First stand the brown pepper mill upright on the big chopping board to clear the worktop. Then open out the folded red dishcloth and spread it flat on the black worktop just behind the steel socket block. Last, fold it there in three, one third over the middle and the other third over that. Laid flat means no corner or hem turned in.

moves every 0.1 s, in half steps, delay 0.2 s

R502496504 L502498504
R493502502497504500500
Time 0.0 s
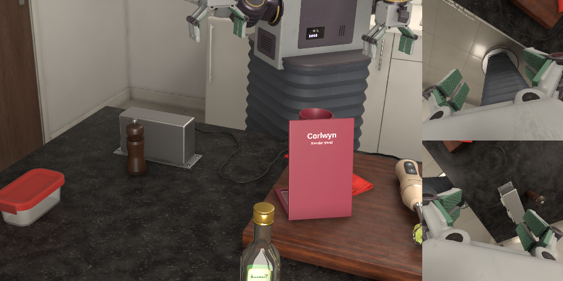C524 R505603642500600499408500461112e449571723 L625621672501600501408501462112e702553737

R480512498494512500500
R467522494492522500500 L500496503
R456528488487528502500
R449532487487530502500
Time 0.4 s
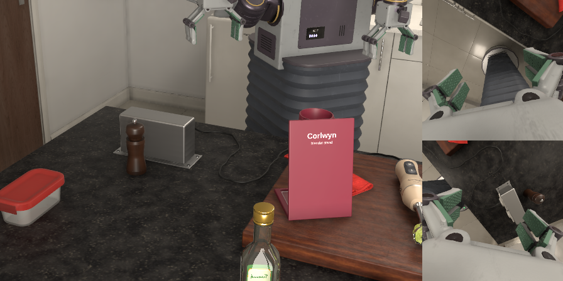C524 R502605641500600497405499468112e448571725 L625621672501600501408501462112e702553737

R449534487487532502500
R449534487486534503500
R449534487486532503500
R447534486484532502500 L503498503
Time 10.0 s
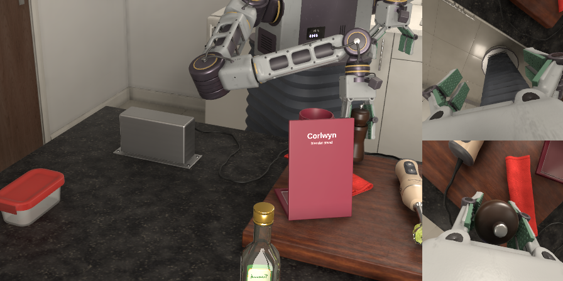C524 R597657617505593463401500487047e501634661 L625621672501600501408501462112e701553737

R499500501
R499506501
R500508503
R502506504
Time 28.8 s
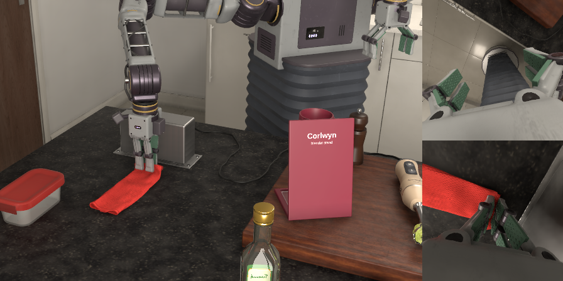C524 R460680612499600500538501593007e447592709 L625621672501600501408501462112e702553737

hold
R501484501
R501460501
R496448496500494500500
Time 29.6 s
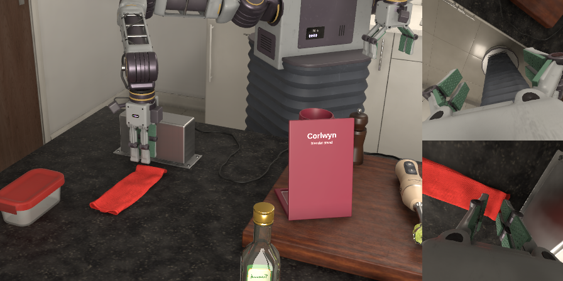C524 R458671610499600500529501596028e447591709 L625621672501600501408501462112e702553737

R479494469499464504500
R479494469497464503500
R478492471497464503500
R478494471499464504500
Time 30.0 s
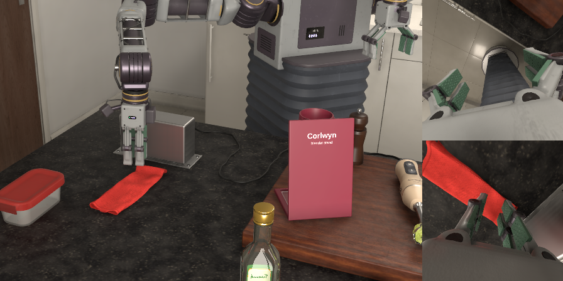C524 R454670602497600498503502600033e448596704 L625621672501600501408501462112e702553737

R479494469499464504500
R479494469499466504505
R478494468497466503500
R478494468497464503500
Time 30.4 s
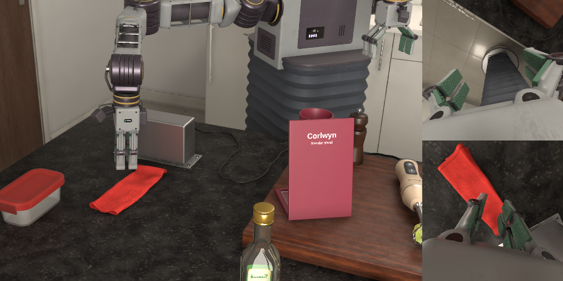C524 R448669595495600497475502597033e451601699 L625621672501600501408501462112e702553738

R479494469499464504500
R479494469497464506500
R478492468496464504500
R478492468497464503500
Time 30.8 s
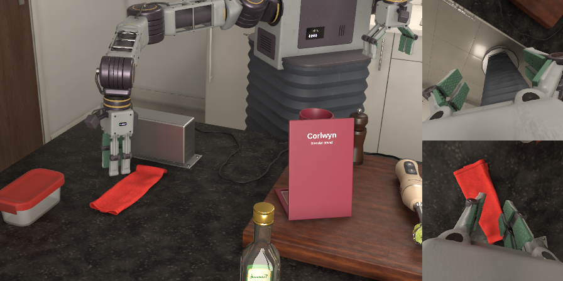C524 R443669587494600495450502587038e454606693 L625621672501600501408501462112e702553738

R479492469499464504500
R479494469497464506505
R478494468496464504500
R481494474497468503500
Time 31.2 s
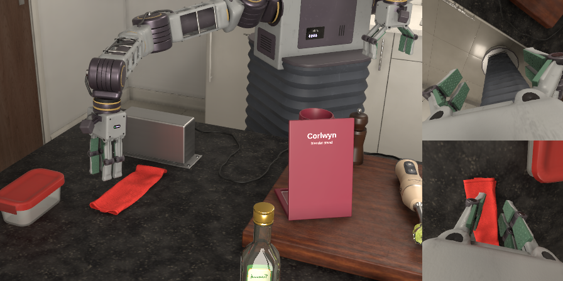C524 R438668580494600492428501569038e459611685 L625621672501600501408501462112e702553738

R487492479499476504497
R493494487499484504500
hold
hold
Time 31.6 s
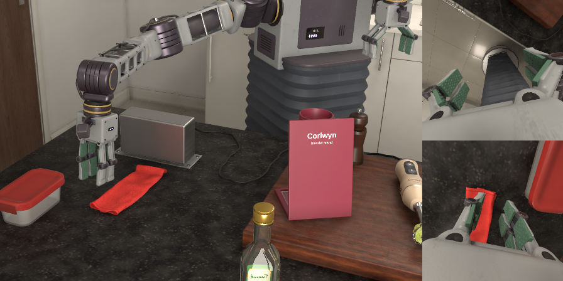C524 R435668574494599490415501552040e467613677 L625621672501600501408501462112e702553738

R500494506
hold
hold
hold
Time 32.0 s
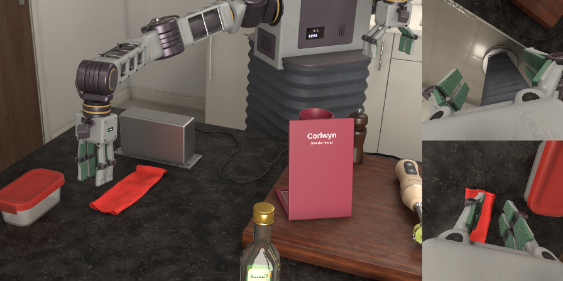C524 R434668573494599489414500550040e467613676 L625621672501600501408501462112e702553738

hold
hold
R502496507
hold
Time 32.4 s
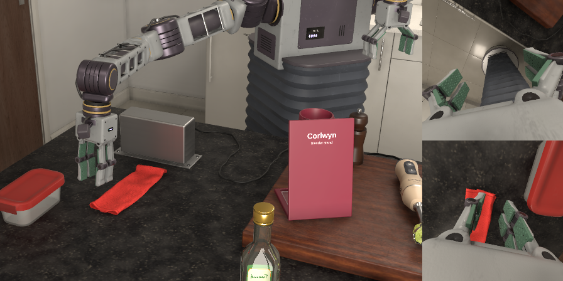C524 R434668573494599489414500551040e467613676 L625621672501600501408501461112e702553738

hold
hold
R503518508501498499500
R505542513503496497500
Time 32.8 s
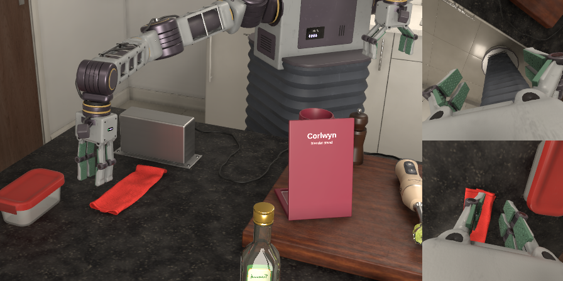C524 R434668573494599489414500551040e467613677 L625621672501600501408501462112e702553738

R503554514503496497500
R500548511503498500500
R502528510503498500500
hold
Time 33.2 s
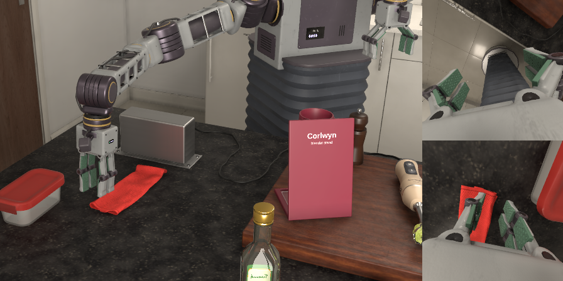C524 R434678575496600491413500549040e468615677 L625621672501600501408501462112e702553738

hold
hold
R502498504
R502502504
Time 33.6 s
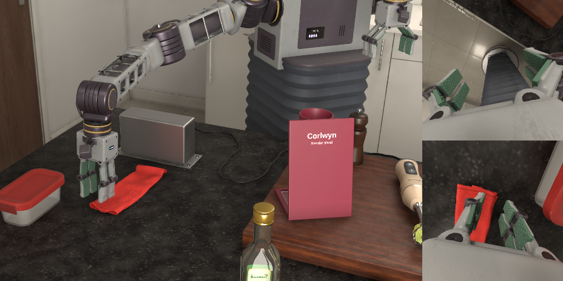C524 R434680575496600492412500548040e468616676 L625621672501600501408501462112e702553738

R502504504
R502506504
R503506506
R503506506
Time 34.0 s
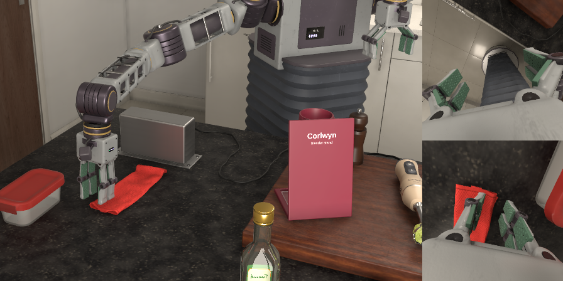C524 R434681575496600493412500548040e469617676 L625621672501600501408501462112e702553738

R502506504
R502506504
R503496506
hold
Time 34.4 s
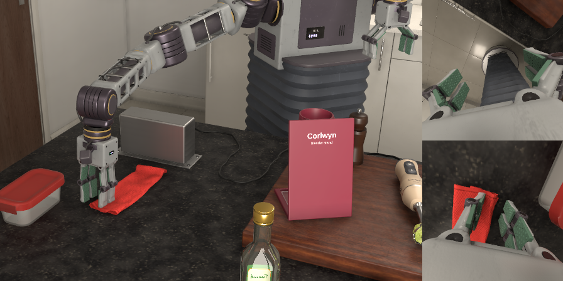C524 R434683575496600492412500548040e470618675 L625621672501600501408501462112e702553738

hold
R502496504
hold
R502496504
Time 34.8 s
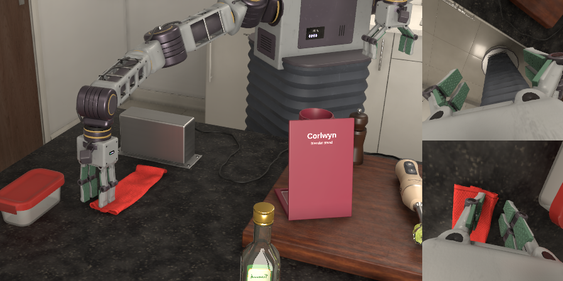C524 R434683575496600493412500548040e469618676 L625621672501600501408501462112e702553737

R502496504499500501460
hold
hold
hold
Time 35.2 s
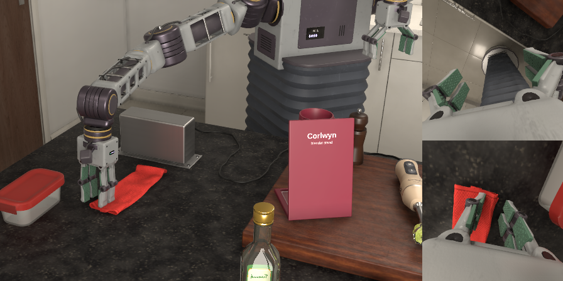C524 R434683575496600492412500548033e469618676 L625621672501600501408501462112e702553738

hold
hold
hold
hold
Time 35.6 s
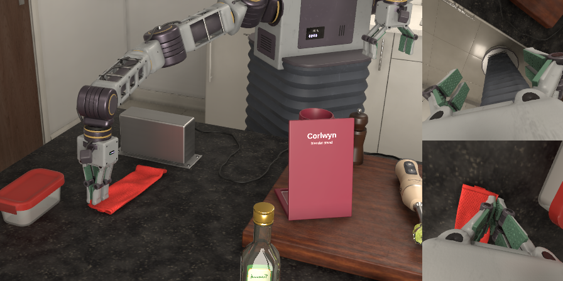C524 R434683575496600492412500548002e469618676 L625621672501600501408501462112e702553738

R506480503500500500500
R511462497501500499500
R522446491501498499500
R538440486
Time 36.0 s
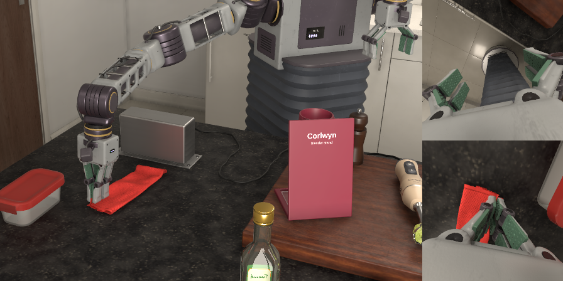C524 R435681575496600492412500548002e469617676 L625621672501600501408501462112e702553738

R549446480501498499500
R556458476501496499500
R563476472499494501500
R564492470
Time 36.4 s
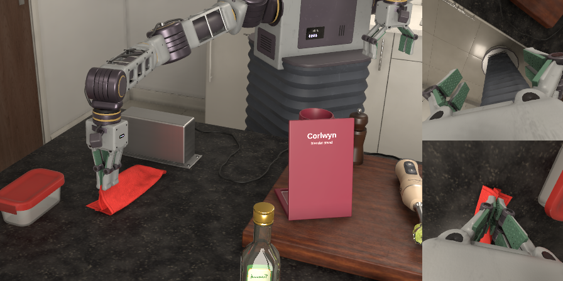C524 R443670570498600493411501546002e472614672 L625621672501600501408501462112e702553738

R563510472496496502500
R562524473494494500500
R556536476494494500500
R549542480496496502500
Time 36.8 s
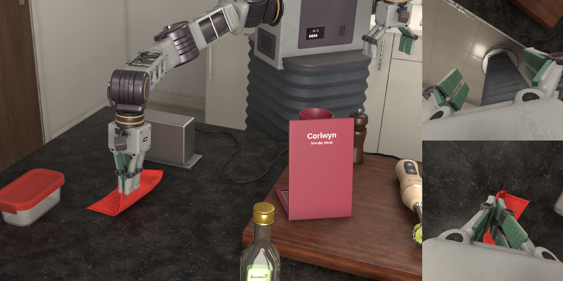C524 R457670563496600491410501543002e478615668 L625621672501600501408501462112e702553738

R538538486496498502500
R527530492
R513514498
hold
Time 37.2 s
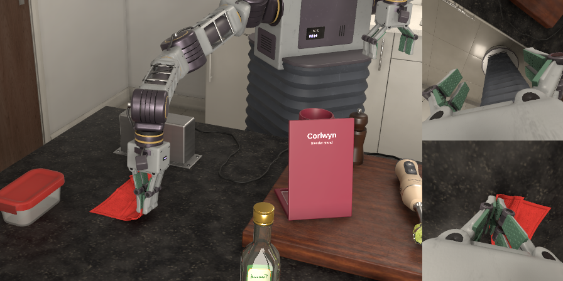C524 R466680558496599489409501541002e482619666 L625621672501600501408501462112e702553738

hold
hold
R503496506
R503496506500500500514
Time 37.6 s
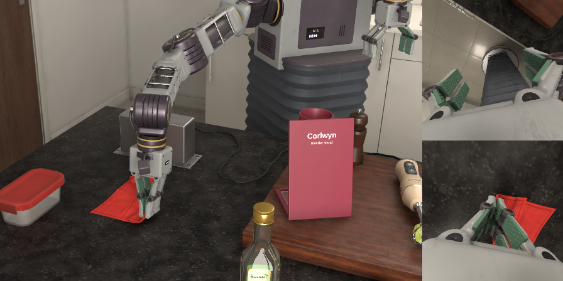C524 R467681558496599488409501541002e483620665 L625621672501600501408501462112e702553738

R502496504500500500510
hold
hold
R502496507499500501512
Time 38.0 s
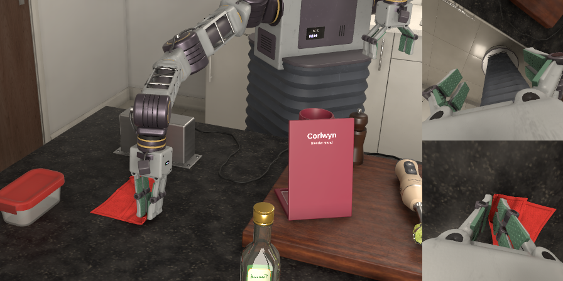C524 R467681558496599489409501541013e484620665 L625621672501600501408501462112e702553738

hold
R502494504
hold
R503484506
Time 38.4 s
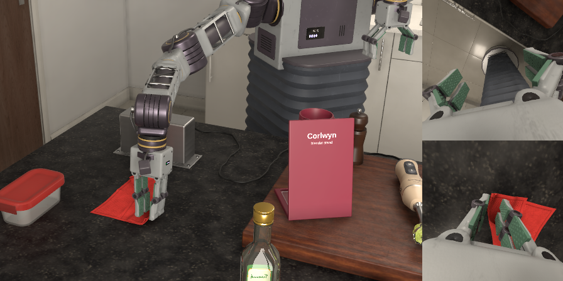C524 R467681558496599488409501541024e483620665 L625621672501600501408501462112e702553738

R502464507
R499454518500496500507
R497456538501492499500
R496462554501490499516e444488538
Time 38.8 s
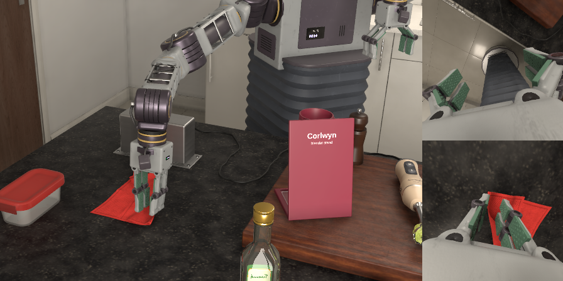C524 R467677558496599488408501540024e482619666 L625621672501600501408501462112e702553738

R493466565501486499500
R492470578504482498500
R494470588504480498510
R494470591504480498500
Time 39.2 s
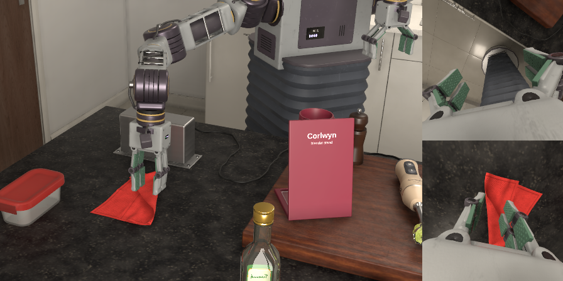C524 R466669570497599488405501531040e469616676 L625621672501600501408501462112e702553738

R489468592506480497511
R491468591506480497500
R492470584504482498506
R495476567504484498500
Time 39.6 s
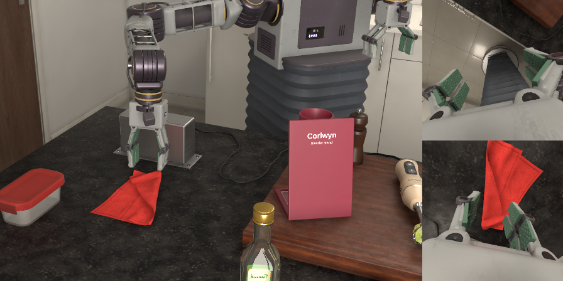C524 R464663588498600491401500516060e454606693 L625621672501600501408501461112e702553738

R495484543504490498500
R499492518
hold
hold
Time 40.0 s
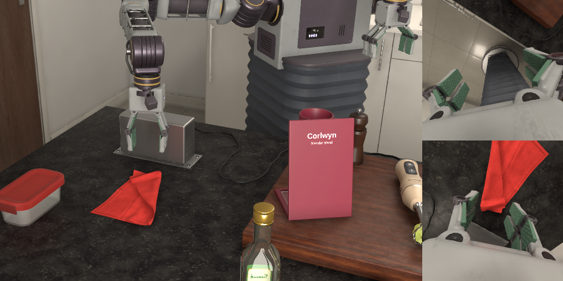C524 R462659600499600492400500507064e449594705 L625621672501600501408501461112e702553737

hold
hold
hold
R500494503
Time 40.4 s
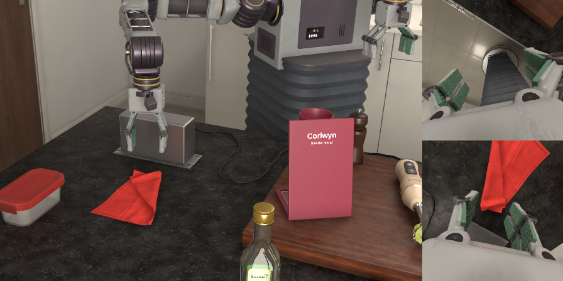C524 R462660600500600493400500507064e449594705 L625621672501600501408501462112e702553737

hold
R500496503
hold
hold
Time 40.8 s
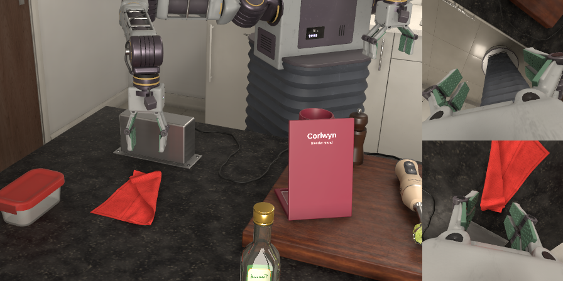C524 R462659600500600493400500507064e449594705 L625621672501600501408501462112e702553737

R497504500500490500495
R491514495503482500488
R488526489504474501500
R486532486506466500492
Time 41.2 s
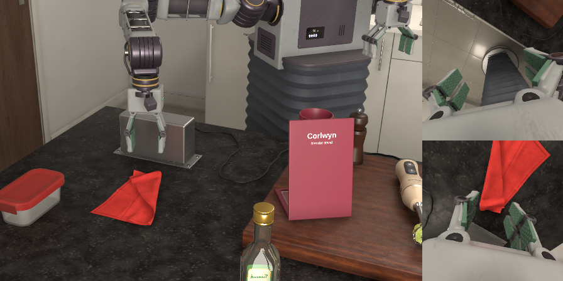C524 R462660600500600493400500502056e449594704 L625621672501600501408501462112e702553737

R484534485506464500500
R486534486504464501495
R487536490503470503500
R490540493501478501500
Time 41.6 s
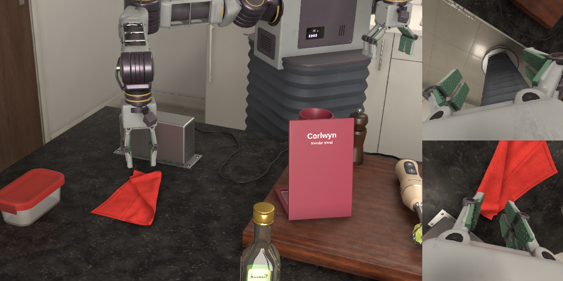C524 R458669596501600498403501477042e451600699 L625621672501600501408501462112e702553737

R497538497500490500500
R499534501
R500518503
hold
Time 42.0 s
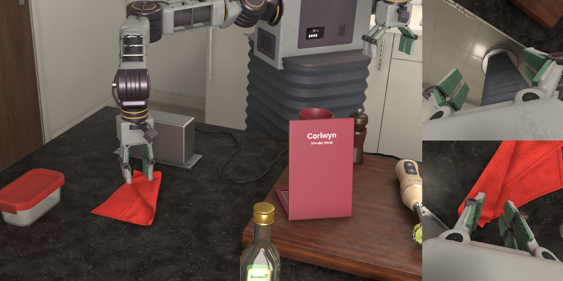C524 R456678594501600500407501464040e453605695 L625621672501600501408501462112e702553738

hold
R502496504
R502500504
R503506503
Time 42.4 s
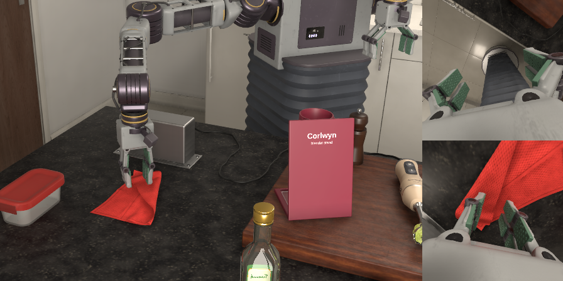C524 R456680594501600500407500464040e453606695 L625621672501600501408501462112e702553738

R503508503
R500508503
R500506503
R502506504
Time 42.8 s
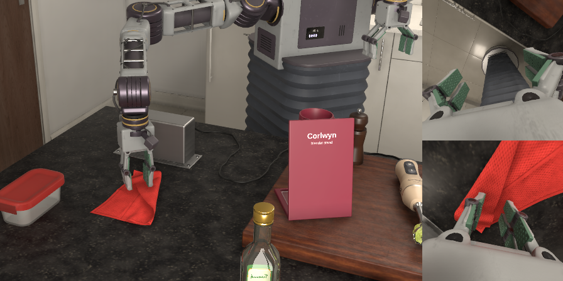C524 R456682594501600500407500464040e453606695 L625621672501600501408501462112e702553737

R502506504
R500506503
R502496504
hold
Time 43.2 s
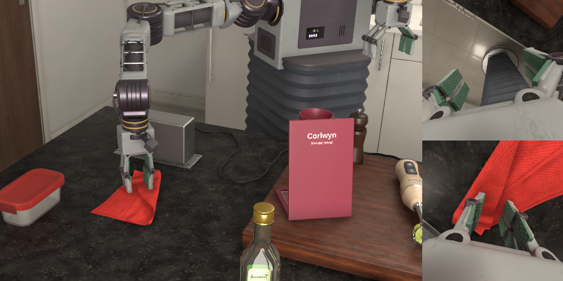C524 R456683594501600499407500465040e453607694 L625621672501600501408501462112e702553737

hold
hold
R500496503
hold
